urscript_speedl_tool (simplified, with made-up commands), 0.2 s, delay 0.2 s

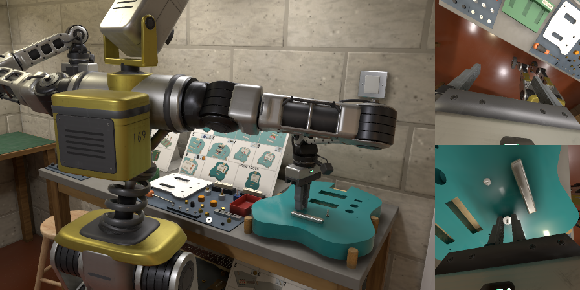R 247 437 990, 0 100 0, -73 0 -68, 17. L -448 181 1233, 0 100 0, 93 0 -36, 110. Base. Camera 503, 0 26 97, 100 -1 0

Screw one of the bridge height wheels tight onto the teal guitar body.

right: speedl(in_tool([0.000, 0.000, 0.000, 0.00, 0.00, 0.00]), a=5)
right: rq_move(179)
left: speedl(in_tool([0.000, 0.000, 0.000, 0.00, 0.00, 0.00]), a=5)
left: rq_move(0)
set_base([0.000, 0.000, 0.00])
